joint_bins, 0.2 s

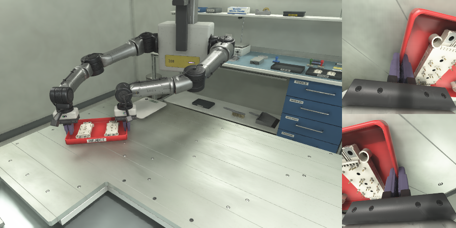R joints 77 35 -81 51 81 -83 -10, 677 -368 20, 0 0 -100, 43 -90 0, 4. L joints 77 -10 -88 52 77 -85 88, 569 -136 18, 0 0 -100, 43 -90 0, 4. Torso joints 377. Base. Camera 1424 341 576, -85 -26 -46, -29 96 0

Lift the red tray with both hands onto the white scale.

133 132 130 136 128 121 133 1 133 131 132 136 130 122 132 0 128 128 128 128
